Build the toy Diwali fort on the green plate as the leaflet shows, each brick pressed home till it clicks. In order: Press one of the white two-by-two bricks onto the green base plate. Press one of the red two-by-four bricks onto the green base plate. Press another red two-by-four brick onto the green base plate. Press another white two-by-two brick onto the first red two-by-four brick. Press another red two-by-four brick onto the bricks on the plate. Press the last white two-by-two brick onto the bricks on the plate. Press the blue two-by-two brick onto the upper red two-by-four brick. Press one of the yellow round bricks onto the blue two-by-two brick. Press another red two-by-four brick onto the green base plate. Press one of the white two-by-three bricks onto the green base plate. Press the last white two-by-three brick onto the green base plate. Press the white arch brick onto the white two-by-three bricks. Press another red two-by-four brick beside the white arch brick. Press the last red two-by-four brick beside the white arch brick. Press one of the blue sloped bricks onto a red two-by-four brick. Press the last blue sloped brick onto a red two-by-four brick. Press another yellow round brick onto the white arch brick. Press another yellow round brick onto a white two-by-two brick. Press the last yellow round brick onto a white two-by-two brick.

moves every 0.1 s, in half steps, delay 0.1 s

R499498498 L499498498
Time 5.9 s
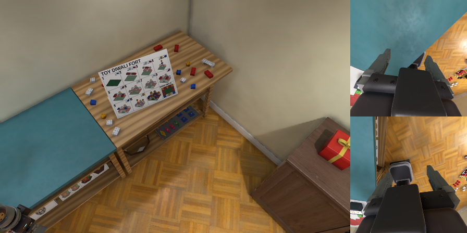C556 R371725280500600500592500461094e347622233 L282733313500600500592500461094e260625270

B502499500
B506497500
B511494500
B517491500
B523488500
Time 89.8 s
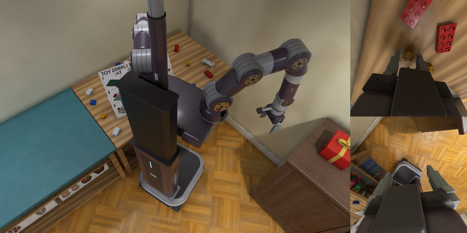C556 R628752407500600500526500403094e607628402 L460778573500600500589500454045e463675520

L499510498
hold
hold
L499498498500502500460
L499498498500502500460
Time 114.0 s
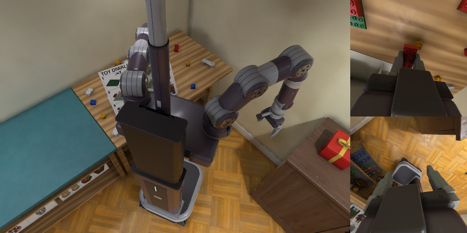C556 R625752402500600500543500410094e606628394 L470765548500600500573500568031e465674488

L380514478
L384512465
L386512454
L389512446499502503500
L393514438
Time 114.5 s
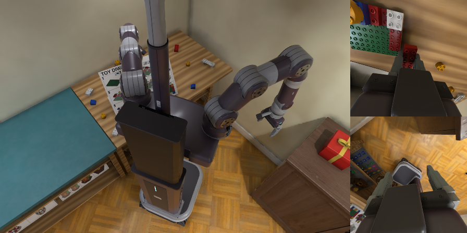C556 R625752402500600500543500410094e606628394 L434769540501600501574499567031e447670486

L400514429
L407512424
L417514425
L428516429500502500500
L448516447
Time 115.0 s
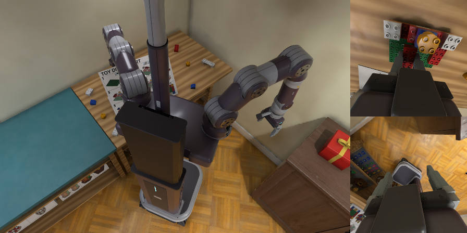C556 R625752402500600500543500410094e606628394 L411773524501600500575499567030e429665480

L469514469
L486510486
hold
hold
hold
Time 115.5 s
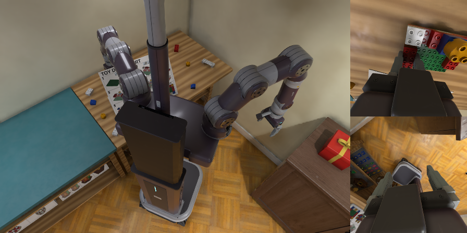C556 R625752402500600500543500410094e606628394 L403777516500600500575500566030e423666477

hold
hold
L502498499
L504498499
hold
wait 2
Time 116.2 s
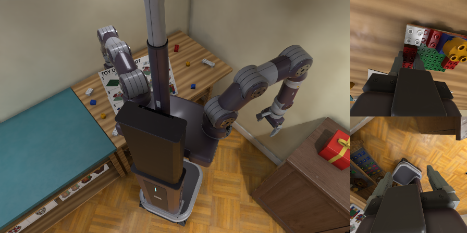C556 R625752402500600500543500410094e606628394 L403777516500600500575500566030e424665477

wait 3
L493498505
L487500509
L488502509
L493504505
L497504503
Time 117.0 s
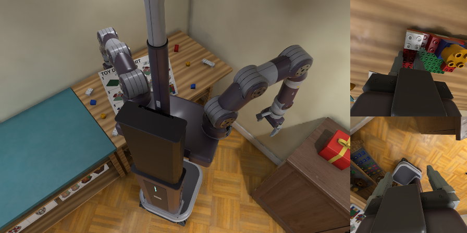C556 R625752402500600500543500410094e606628394 L401777518501600500575500566030e423668477

L500504500
L500508500
L499510498
L499516498
L499520498
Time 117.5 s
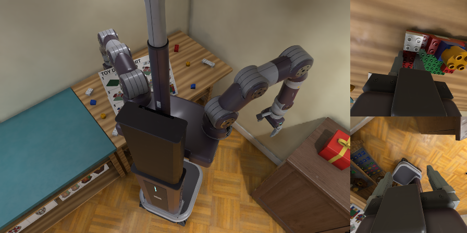C556 R625752401500600500543500410094e606628394 L401778519501600500575499566030e423670477

L499526498
L499530498
L501526497
hold
hold
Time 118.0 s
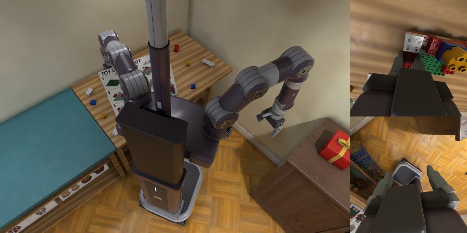C556 R626752401500600500543500410094e606628394 L401779519500600500575500566030e423672477

L501514497
L500504496
L500502496
L500502496500500500515
L499502496500500500511
hold
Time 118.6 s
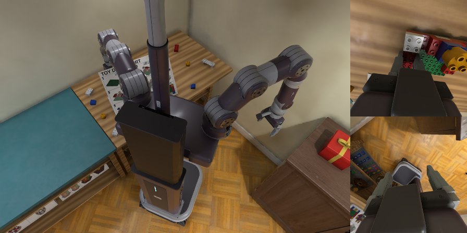C556 R625752402500600500543500410094e606628394 L401779519500600500575500566030e423670477

L500498500
hold
hold
hold
L499484498
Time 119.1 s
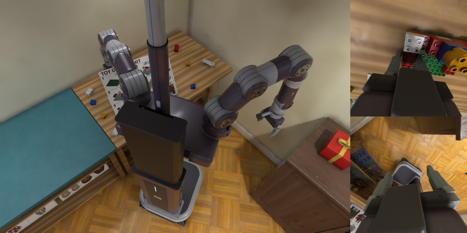C556 R625752402500600500543500410094e606628394 L401779519500600500575500566041e423671477

L499466496
L498444494
L494428490500494500500
L479418474500474500500
L459416456499456498520
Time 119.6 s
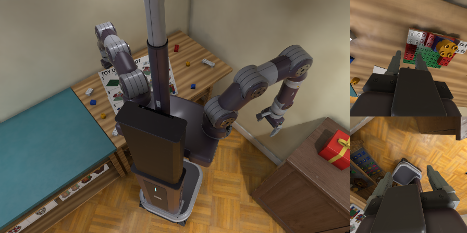C556 R625752402500600500543500410094e606628394 L400767517500600501572500569041e423660476

L437424443497450499500
L423438433497452499500
L414462426498464501500
L408482422498478501500
L410494417
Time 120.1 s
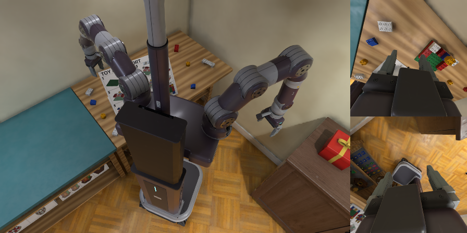C556 R625752402500600500543500410094e606628394 L380751501500600501541500591061e414644465

L414500411500496500500
L424500403
L439500397498498501500
L457504388498498501500
L475508385498498501500
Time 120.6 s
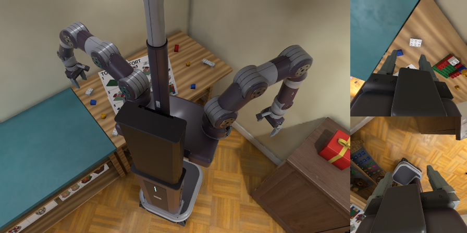C556 R625752402500600500543500410094e606628394 L360751476500600501538499593061e401644451

Re498500501 L497512386498496501500e477476445
L515514389
L537514391
L557514399498498501500
L576516409
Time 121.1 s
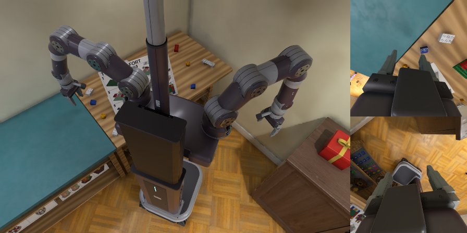C556 R625752402500600500543500410094e606628394 L363755447500600501536499593061e395638435

L588520417500498500500
L593522425499496498500
L596522431
L597522439
L598524447500498500500
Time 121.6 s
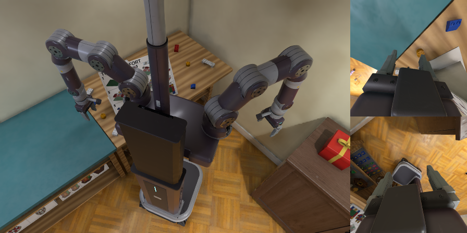C556 R625752401500600500543500410094e605628394 L387760426500600500533500594061e396634424

L600528453
L601534455499496498500
L594538460
L580538469
L550532481498500501500
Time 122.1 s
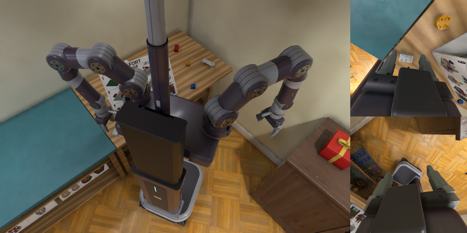C556 R625752401500600500543500410094e605628394 L410768415500600501531499595061e395643416

L525524488
L509512496
hold
hold
hold
hold
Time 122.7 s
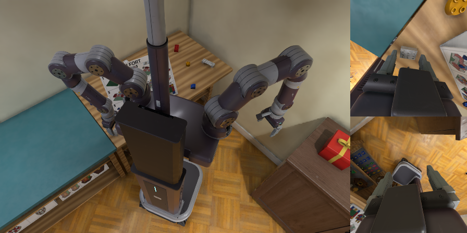C556 R625752401500600500543500410094e605628394 L418774412500600500531500595061e393651414

hold
hold
L498500501
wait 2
L500500500
hold
L500502500
L500510500
L500520500500498500500
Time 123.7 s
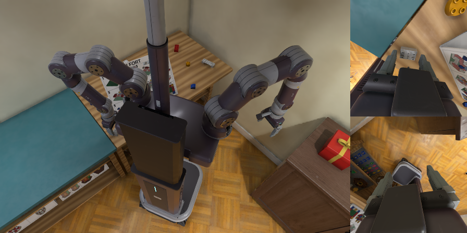C556 R625752401500600500543500410094e605628394 L417774412500600500531500595061e393651414

L500526500
L500526500
L499518498
L499510498
hold
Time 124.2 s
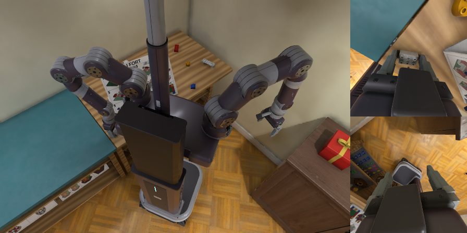C556 R625752401500600500543500410094e605628394 L417780412500600500531500595061e392658414

hold
L500498500500500500460
L500498500500500500460
L500500500500500500460
L500500500500500500490
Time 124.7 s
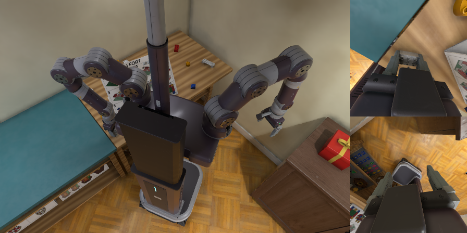C556 R625752401500600500543500410094e605628394 L417781412500600500531500595047e392659414

L500498500500500500490
L500500500500500500490
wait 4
L500486500
L500472500
L500452500
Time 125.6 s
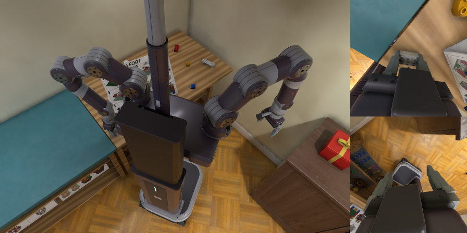C556 R625752401500600500543500410094e605628394 L417779412500600500531500595046e392657414

L497438499
L497446499
L500464500
L500482500
hold
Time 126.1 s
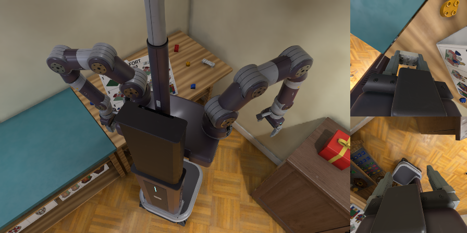C556 R625752401500600500543500410094e605628394 L417767411500600500531500595046e396643413

hold
B500501500
B499510500
B498524500
B497536499
B497540499
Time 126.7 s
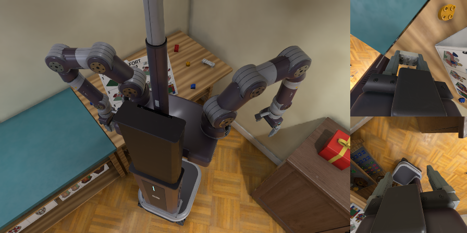C556 R622752402499600500543501410094e601628395 L414766412499600500531500595046e391643415

B497532500
B498516500
hold
hold
hold
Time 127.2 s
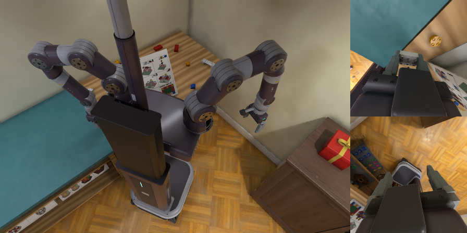C556 R606751407501600500543500410094e589628399 L398767417501600500531500595046e379643418

hold
hold
hold
hold
hold
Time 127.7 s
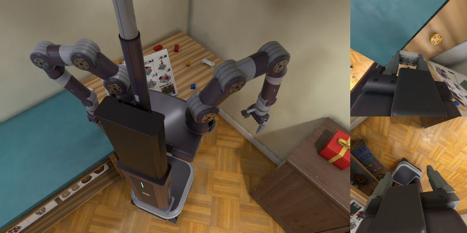C556 R608751406500600500543500410094e589628399 L400767417500600500531500595046e379643418

L495492508500502500500
L483486522500506500500
L466486545500522500500
L452488566500540500500
L446490577502554499500
